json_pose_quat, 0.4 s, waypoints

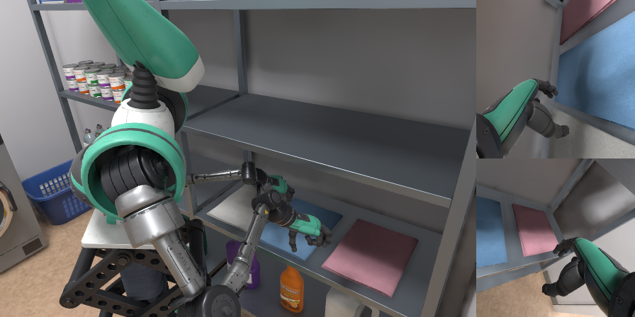R 470 -60 164, 10 0 -99, 99 1 10, 71, tips 15 3 125, 24 89 125, 6 91 125, -10 40 66, -21 39 60. L 453 290 87, 5 45 -89, -100 4 -3, 72, tips 15 -3 125, 24 -90 125, 6 -91 125, -10 -40 66, -21 -39 60. Camera 222 -805 872, 7 88 -47, 99 -12 -7
{"right": {"position": [0.470, -0.060, 0.164], "rotation": [0.035, 0.704, 0.709, 0.036], "gripper": 0.071, "thumb": [0.015, 0.003, 0.125], "index": [0.024, 0.089, 0.125], "middle": [0.006, 0.091, 0.125], "ring": [-0.010, 0.040, 0.066], "little": [-0.021, 0.039, 0.060]}, "left": {"position": [0.453, 0.290, 0.087], "rotation": [0.180, -0.676, 0.699, 0.149], "gripper": 0.072, "thumb": [0.015, -0.003, 0.125], "index": [0.024, -0.090, 0.125], "middle": [0.006, -0.091, 0.125], "ring": [-0.010, -0.040, 0.066], "little": [-0.021, -0.039, 0.060]}}

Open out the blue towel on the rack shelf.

{"right": {"position": [0.456, -0.024, 0.122], "rotation": [0.028, 0.704, 0.709, 0.028], "gripper": 0.058, "thumb": [0.015, 0.010, 0.125], "index": [0.024, 0.082, 0.125], "middle": [0.006, 0.082, 0.125]}, "left": {"position": [0.502, 0.288, 0.078], "rotation": [0.166, -0.609, 0.725, 0.277], "gripper": 0.059, "thumb": [0.015, -0.010, 0.125], "index": [0.024, -0.082, 0.125], "middle": [0.006, -0.083, 0.125]}}
